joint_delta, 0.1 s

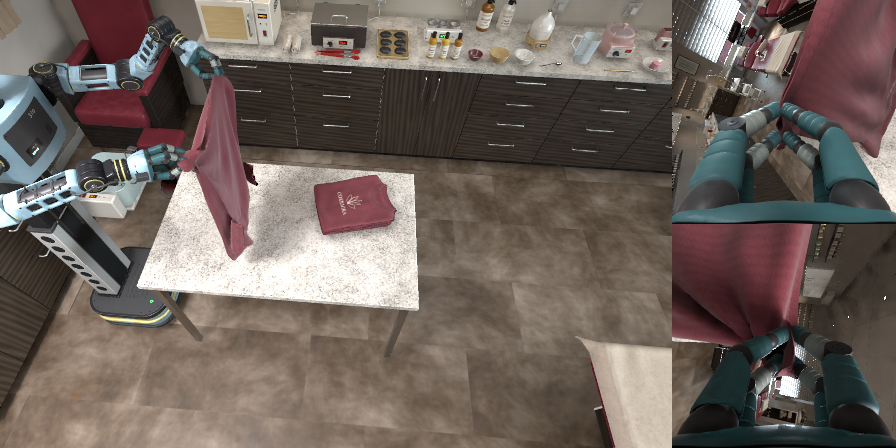R joints 115 48 -104 78 110 -18 -10, 726 -190 712, 85 50 -17, 10 17 98, 0, tips 18 -1 131, 19 12 133, -19 8 132, -19 -7 133. L joints 79 20 -20 67 -134 77 -148, 728 203 709, 81 -36 -46, -58 -42 -70, 0, tips 18 3 131, 19 -8 132, -19 -9 133, -19 6 132. Torso joints 933. Base. Camera 1212 -928 1540, -4 56 -83, 100 8 1

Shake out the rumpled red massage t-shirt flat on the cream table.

R501500499501499500501500t500522486i500462475m500465476r500537473 L500500500501500500500500t500477486i500535475m500537474r500467476 B500500500
